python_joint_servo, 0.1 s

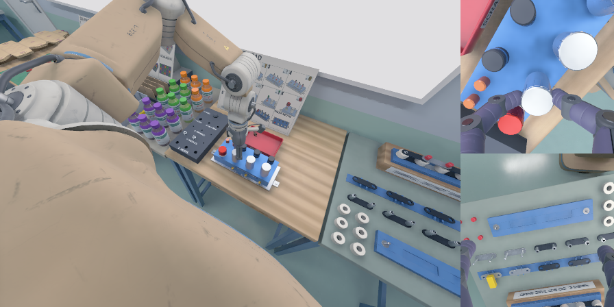R joints 132 2 136 76 53 51 102, 452 -433 275, 0 0 -100, 0 100 0, 126, tips 0 -74 146, 0 74 147. L joints 104 37 -127 114 -60 -1 -146, 343 282 67, 0 0 -100, -63 -77 0, 26, tips 0 21 145, 0 -21 146. Torso joints 607. Base. Head 44 55. Camera 70 50 575, 41 40 -82, 70 -72 0
right.servo_j([2.305, 0.043, 2.373, 1.322, 0.926, 0.897, 1.781])
right.gripper.move(0.126)
right.move_thumb(0.000, -0.074, 0.146)
right.move_index(0.000, 0.074, 0.147)
left.servo_j([1.820, 0.652, -2.209, 1.997, -1.049, -0.023, -2.549])
left.gripper.move(0.026)
left.move_thumb(0.000, 0.021, 0.145)
left.move_index(0.000, -0.021, 0.146)
torso.move(0.607)
base.move(0.000, 0.000, 0.000)
head.move(0.769, 0.961)

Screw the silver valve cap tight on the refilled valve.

right.servo_j([2.307, 0.040, 2.370, 1.327, 0.926, 0.894, 1.779])
left.servo_j([1.831, 0.654, -2.221, 2.011, -1.039, -0.025, -2.719])
left.gripper.move(0.009)
left.move_thumb(0.000, -0.013, 0.126)
left.move_index(0.000, 0.027, 0.113)
